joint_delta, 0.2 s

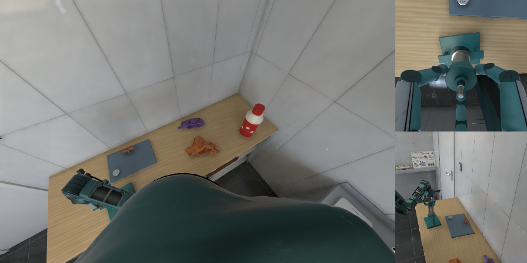R joints -55 20 97 10 -78 166, 334 393 222, 1 0 -100, -34 -94 0, 56, tips 0 -37 152, 32 19 152, -31 18 152. Torso joints 842. Base. Camera 96 -22 924, 52 -18 -84, -32 -95 0

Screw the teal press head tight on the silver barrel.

R527512480619459325506t500497499i503502500m497502500 B500500500
